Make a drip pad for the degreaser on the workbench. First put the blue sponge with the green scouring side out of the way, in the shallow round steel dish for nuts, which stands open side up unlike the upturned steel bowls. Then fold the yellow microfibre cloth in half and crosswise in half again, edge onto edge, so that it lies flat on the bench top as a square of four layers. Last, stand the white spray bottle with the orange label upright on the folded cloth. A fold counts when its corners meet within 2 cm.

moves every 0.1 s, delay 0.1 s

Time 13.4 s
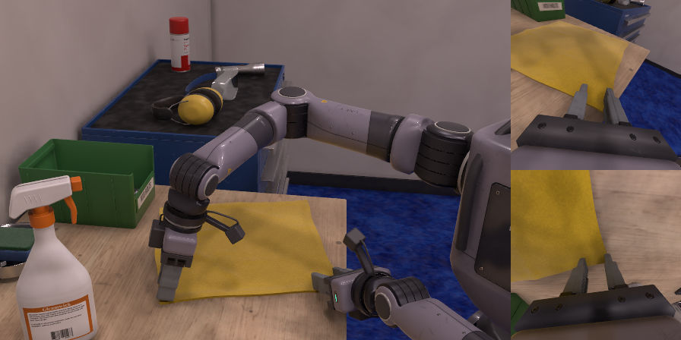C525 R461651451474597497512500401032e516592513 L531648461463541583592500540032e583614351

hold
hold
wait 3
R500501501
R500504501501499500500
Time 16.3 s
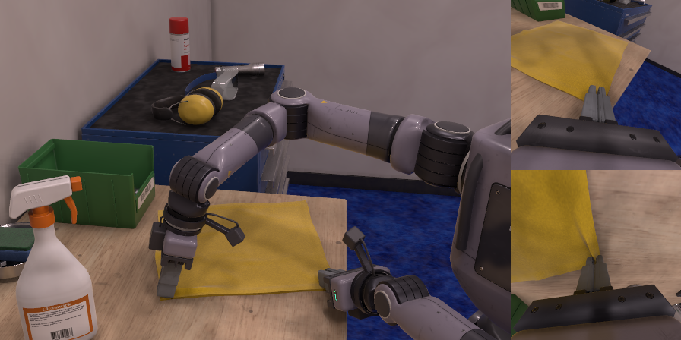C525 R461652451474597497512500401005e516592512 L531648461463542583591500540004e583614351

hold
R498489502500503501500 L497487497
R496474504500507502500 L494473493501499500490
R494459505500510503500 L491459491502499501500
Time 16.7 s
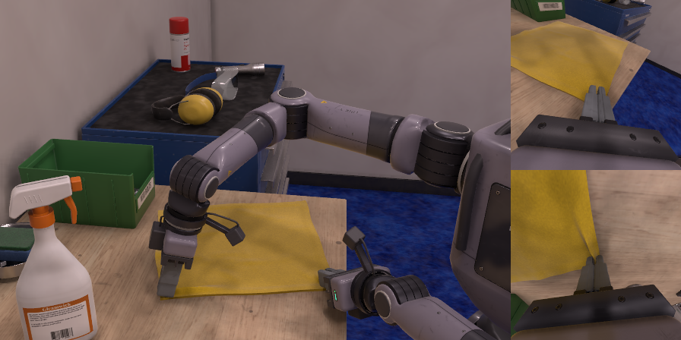C525 R461649452473596498509500400005e516591513 L530644460463542583591500541003e583611350

R494453506501512504500 L490453489503499501500
R493450506501513504500 L489449488503499501500
R493450506500513504500 L488449487503499501500
R492449506500512504500 L487450486503499501500
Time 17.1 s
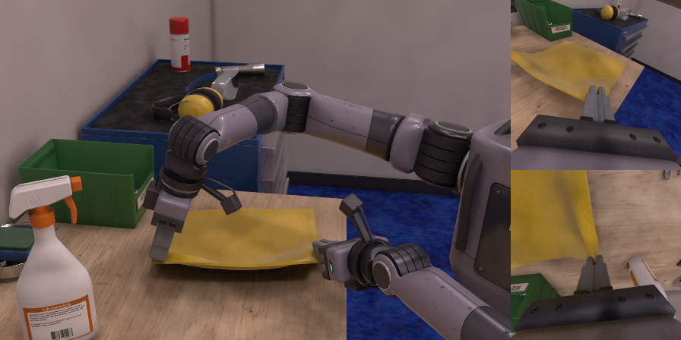C525 R458629454468595503492501400005e515588511 L526625456461538584591500542003e582602346

R491450506501512504500 L486452484503499501500
R491452505501512504500e495482487 L484454481503498502500
R491455505501512504500 L482455479
R491458505502511504500 L481456478502499501500
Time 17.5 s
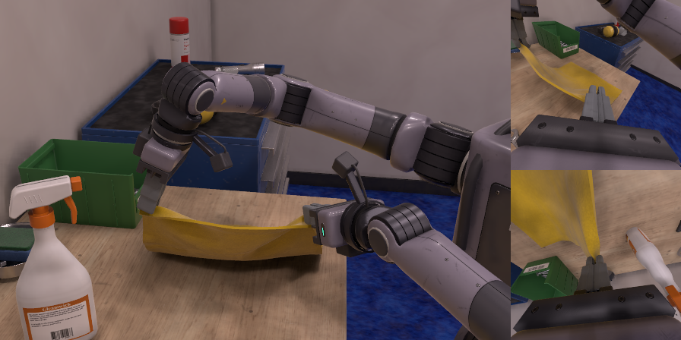C525 R454608457464593510474500403005e513581506 L520605448459535584590500544003e583596343

R490461505502511504500 L480458476503499501500
R489462504502511503500 L479460474503499501500
R489462504502510503500 L478461472503498501500
R490462503502510503500 L478462473502498501500
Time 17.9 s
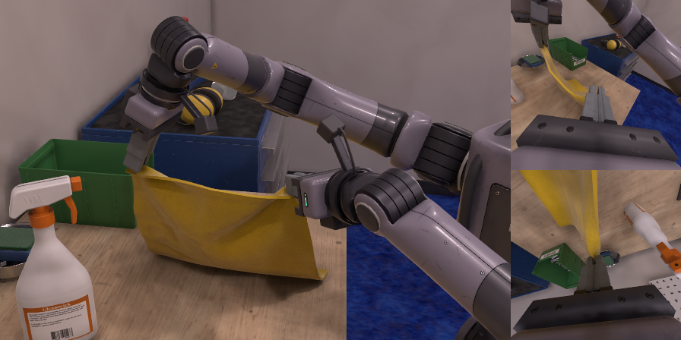C525 R450591459461591518459501409005e511573497 L511587438458531585590499544003e583592343

R489462504502510504500e502472479 L478462473502499502500
R489463504502510504500e505469478 L479462473502499502500
R492467507502510504500 L481466475503499501500
R500485514501507503500 L492485492
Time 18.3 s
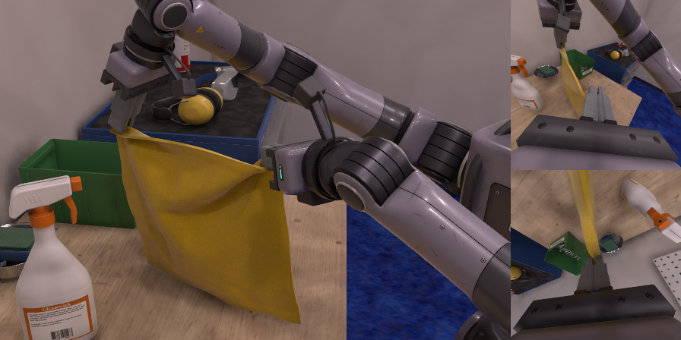C525 R445575460460588526446501416004e512562488 L502571426456528585589500546003e582586346

R508505523501504502500 L504506510501499500500
R514520529 L513521522
R517526527500501500500 L516527524
R518529525 L517529524
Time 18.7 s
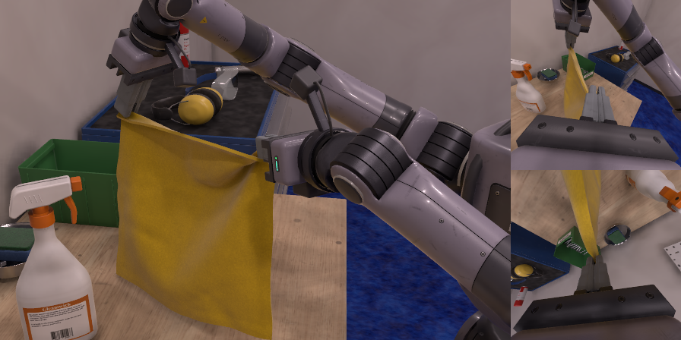C525 R449577470460587529442500419004e514568501 L504574430455527585589500546003e582590344

R518530525 L517530525500500500500
R517531525 L517531524
R516531524 L517532523
R516532523 L516532522
